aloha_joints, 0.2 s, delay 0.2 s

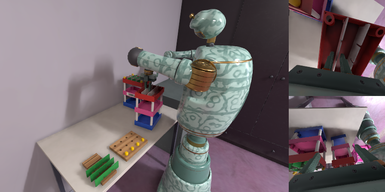R joints 86 82 -88 102 -90 90 -103, 398 -371 303, -1 50 -87, -100 -2 0, 110. L joints 103 -2 -106 85 -106 89 -31, 412 -71 279, 0 0 -100, -100 -1 0, 20. Torso joints 400. Base. Camera 4 827 679, 39 -82 -42, -89 -45 4
[1.795, -0.032, -1.851, 1.488, -1.849, 1.552, -0.539, 0.18, 1.507, 1.428, -1.532, 1.779, -1.567, 1.574, -1.790, 1.00, 0.400, 0.000, 0.000, 0.000]

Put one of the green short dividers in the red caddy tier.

[1.857, 0.001, -1.823, 1.513, -1.813, 1.596, -0.573, 0.18, 1.507, 1.428, -1.532, 1.779, -1.567, 1.574, -1.789, 1.00, 0.400, 0.000, 0.000, 0.000]
